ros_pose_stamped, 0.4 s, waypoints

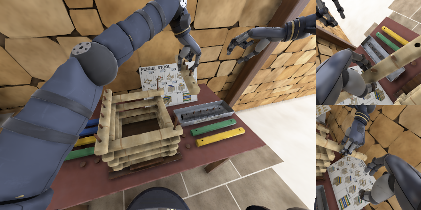R 591 -339 399, 21 40 -89, 42 78 45, 43, tips 15 18 124, 24 76 125, 7 76 125, -10 40 66, -21 39 59. L 580 -131 347, 0 18 -98, -5 98 18, 29, tips 15 -25 124, 23 -69 126, 6 -69 125, -10 -43 56, -22 -42 51. Base. Head -1 45. Camera 134 -2 569, 70 -1 -71, -2 -100 0
right_pose: {position: {x: 0.5910, y: -0.3390, z: 0.3992}, orientation: {x: 0.238, y: 0.943, z: 0.226, w: 0.057}}
right_gripper: {position: 0.0434}
right_thumb: {thumb_x: 0.0150, thumb_y: 0.0177, thumb_z: 0.1243}
right_index: {index_x: 0.0241, index_y: 0.0764, index_z: 0.1254}
right_middle: {middle_x: 0.0068, middle_y: 0.0757, middle_z: 0.1253}
right_ring: {ring_x: -0.0098, ring_y: 0.0403, ring_z: 0.0656}
right_little: {little_x: -0.0212, little_y: 0.0386, little_z: 0.0593}
left_pose: {position: {x: 0.5802, y: -0.1308, z: 0.3466}, orientation: {x: -0.027, y: 0.996, z: 0.090, w: 0.001}}
left_gripper: {position: 0.0293}
left_thumb: {thumb_x: 0.0148, thumb_y: -0.0245, thumb_z: 0.1242}
left_index: {index_x: 0.0233, index_y: -0.0688, index_z: 0.1257}
left_middle: {middle_x: 0.0064, middle_y: -0.0690, middle_z: 0.1254}
left_ring: {ring_x: -0.0103, ring_y: -0.0430, ring_z: 0.0562}
left_little: {little_x: -0.0219, little_y: -0.0418, little_z: 0.0505}
base: {forward: 0.0000, left: 0.0000, turn_left: 0.000}
head: {pan: -0.016, tilt: 0.786}

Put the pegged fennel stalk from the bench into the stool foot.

right_pose: {position: {x: 0.5902, y: -0.3373, z: 0.4001}, orientation: {x: 0.238, y: 0.943, z: 0.226, w: 0.057}}
right_gripper: {position: 0.0435}
right_thumb: {thumb_x: 0.0153, thumb_y: 0.0180, thumb_z: 0.1243}
right_index: {index_x: 0.0241, index_y: 0.0765, index_z: 0.1253}
right_middle: {middle_x: 0.0068, middle_y: 0.0753, middle_z: 0.1252}
right_ring: {ring_x: -0.0099, ring_y: 0.0402, ring_z: 0.0655}
right_little: {little_x: -0.0208, little_y: 0.0387, little_z: 0.0588}
left_pose: {position: {x: 0.5790, y: -0.1296, z: 0.3479}, orientation: {x: -0.027, y: 0.996, z: 0.090, w: 0.002}}
left_gripper: {position: 0.0146}
left_thumb: {thumb_x: 0.0165, thumb_y: -0.0466, thumb_z: 0.1182}
left_index: {index_x: 0.0219, index_y: -0.0561, index_z: 0.1225}
left_middle: {middle_x: 0.0056, middle_y: -0.0581, middle_z: 0.1218}
left_ring: {ring_x: -0.0107, ring_y: -0.0425, ring_z: 0.0558}
left_little: {little_x: -0.0215, little_y: -0.0418, little_z: 0.0505}
base: {forward: -0.0689, left: -0.0032, turn_left: 0.098}
